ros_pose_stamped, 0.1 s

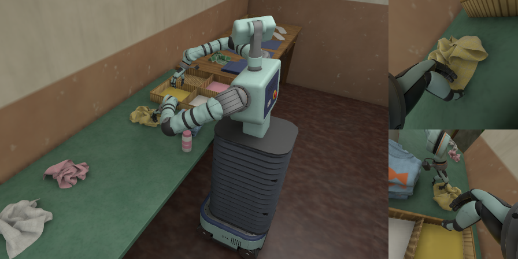R 540 -136 174, 0 0 -100, 45 89 0, 35, tips 13 16 104, 18 63 105, 4 63 105. L 558 70 16, -1 0 -100, -100 3 1, 30, tips 13 -18 104, 18 -61 105, 3 -61 105. Base. Camera -280 1218 1016, 37 -71 -60, -88 -47 2
right_pose: {position: {x: 0.5403, y: -0.1365, z: 0.1742}, orientation: {x: -0.234, y: -0.972, z: -0.001, w: 0.002}}
right_gripper: {position: 0.0348}
right_thumb: {thumb_x: 0.0128, thumb_y: 0.0157, thumb_z: 0.1042}
right_index: {index_x: 0.0176, index_y: 0.0632, index_z: 0.1055}
right_middle: {middle_x: 0.0039, middle_y: 0.0630, middle_z: 0.1052}
left_pose: {position: {x: 0.5582, y: 0.0700, z: 0.0165}, orientation: {x: 0.695, y: -0.719, z: -0.002, w: 0.002}}
left_gripper: {position: 0.0299}
left_thumb: {thumb_x: 0.0128, thumb_y: -0.0185, thumb_z: 0.1041}
left_index: {index_x: 0.0178, index_y: -0.0607, index_z: 0.1050}
left_middle: {middle_x: 0.0035, middle_y: -0.0612, middle_z: 0.1049}
base: {forward: 0.0000, left: 0.0000, turn_left: 0.000}

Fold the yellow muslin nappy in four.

right_pose: {position: {x: 0.5404, y: -0.1364, z: 0.1742}, orientation: {x: -0.234, y: -0.972, z: -0.001, w: 0.002}}
right_gripper: {position: 0.0351}
right_thumb: {thumb_x: 0.0129, thumb_y: 0.0153, thumb_z: 0.1043}
right_index: {index_x: 0.0176, index_y: 0.0638, index_z: 0.1057}
right_middle: {middle_x: 0.0038, middle_y: 0.0629, middle_z: 0.1052}
left_pose: {position: {x: 0.5575, y: 0.0704, z: 0.0139}, orientation: {x: 0.695, y: -0.719, z: -0.002, w: 0.002}}
left_gripper: {position: 0.0302}
left_thumb: {thumb_x: 0.0129, thumb_y: -0.0182, thumb_z: 0.1042}
left_index: {index_x: 0.0178, index_y: -0.0609, index_z: 0.1050}
left_middle: {middle_x: 0.0035, middle_y: -0.0609, middle_z: 0.1055}
